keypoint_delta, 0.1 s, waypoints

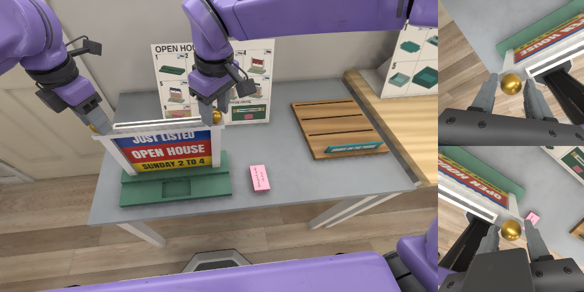R -9 344 325, 0 100 0, 67 0 75, 44. L -278 344 294, 0 100 -1, 84 -1 -54, 44. Base. Head -6 56. Camera 1383, 0 83 56, 100 0 0

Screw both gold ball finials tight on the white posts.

R500499501558501485442501514 L501500500503500561493499442 E502499
